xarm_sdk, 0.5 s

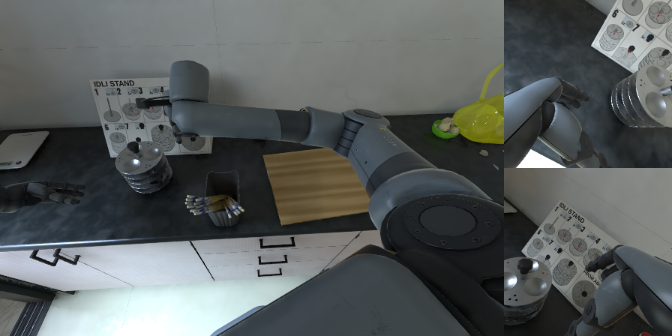R 640 -47 279, 15 20 -97, 99 -6 14, 69, tips 17 -13 122, 29 101 125, 6 44 75, -13 40 67. L 625 273 149, -22 -79 -57, -81 -18 56, 96, tips 17 13 122, 29 -106 123, 6 -107 125, -18 -107 121. Camera 119 -34 657, 57 -28 -77, -44 -90 0
right.set_servo_cartesian([639.7, -47.0, 279.4, 172.0, -11.7, 88.1])
right.set_gripper_position(608)
right.move_thumb(17.3, -12.9, 121.9)
right.move_index(28.6, 101.1, 125.1)
right.move_middle(5.6, 43.5, 75.0)
right.move_ring(-13.1, 40.3, 66.7)
left.set_servo_cartesian([624.7, 273.0, 149.3, 135.5, -36.6, -46.8])
left.set_gripper_position(850)
left.move_thumb(16.9, 12.6, 122.0)
left.move_index(29.1, -106.0, 123.5)
left.move_middle(5.6, -106.9, 124.6)
left.move_ring(-18.0, -107.0, 121.0)

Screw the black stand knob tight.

finish()
